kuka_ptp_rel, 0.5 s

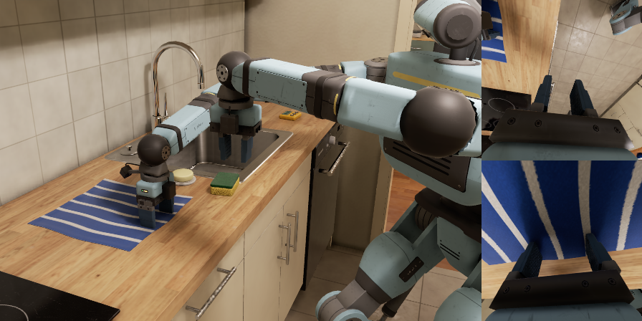R joints 85 25 -98 65 -90 79 84, 752 -207 924, 0 0 -100, -70 -72 0, 76. L joints 102 12 -93 81 -78 92 -63, 617 -15 1138, -1 0 -100, -75 66 0, 34. Torso joints 288. Camera 956 846 1485, -35 -86 -37, -93 37 1

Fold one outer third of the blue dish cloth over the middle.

R: PTP_REL {A1 1.08, A2 1.97, A3 -1.84, A4 16.07, A5 -1.59, A6 -0.94, A7 14.67}
L: PTP_REL {A1 -1.90, A2 -0.67, A3 -2.54, A4 -7.06, A5 -1.48, A6 -1.95, A7 13.88}
